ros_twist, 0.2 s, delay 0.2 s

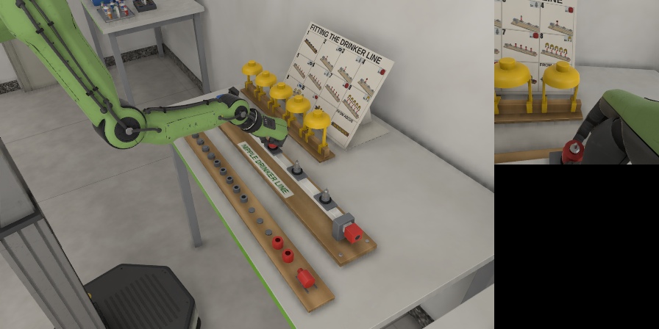R 563 -223 101, 24 32 -92, 79 -61 -1, 12, tips 15 28 124, 15 65 125, 7 45 63, -10 43 56. Base. Camera -48 -939 786, 45 63 -63, 78 -62 -7

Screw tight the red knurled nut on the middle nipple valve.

twist: {linear: {x: 0.001, y: 0.000, z: 0.003}, angular: {x: 0.02, y: -0.02, z: -0.04}}
gripper: {position: 0.000}
thumb: {thumb_x: -0.010, thumb_y: -0.041, thumb_z: 0.013}
index: {index_x: -0.008, index_y: 0.051, index_z: 0.019}
middle: {middle_x: 0.000, middle_y: 0.000, middle_z: 0.000}
ring: {ring_x: 0.000, ring_y: 0.000, ring_z: 0.000}
cmd_vel: {linear: {x: 0.000, y: 0.000}, angular: {z: 0.00}}
